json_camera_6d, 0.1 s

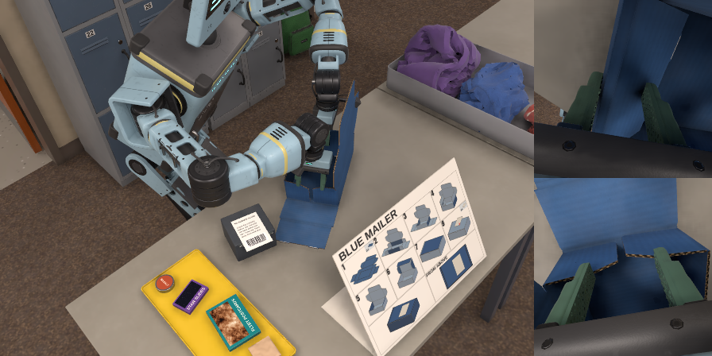R 126 15 1510, 5 68 73, -96 -16 22, 60. L 195 -131 1674, 8 73 68, -27 67 -69, 40. Base. Camera 1188, -9 -69 -72
{"right": {"position": [0.126, 0.015, 1.510], "rotation": [-0.268, 0.717, -0.644, -0.962, -0.165, 0.217], "gripper": 0.060}, "left": {"position": [0.195, -0.131, 1.674], "rotation": [0.960, 0.126, -0.251, -0.269, 0.668, -0.693], "gripper": 0.040}, "base": [0.000, 0.000, 0.000]}

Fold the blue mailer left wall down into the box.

{"right": {"position": [0.122, 0.025, 1.520], "rotation": [-0.266, 0.714, -0.647, -0.964, -0.194, 0.181], "gripper": 0.058}, "left": {"position": [0.197, -0.123, 1.686], "rotation": [0.960, 0.127, -0.250, -0.267, 0.688, -0.675], "gripper": 0.037}, "base": [0.000, 0.000, 0.000]}
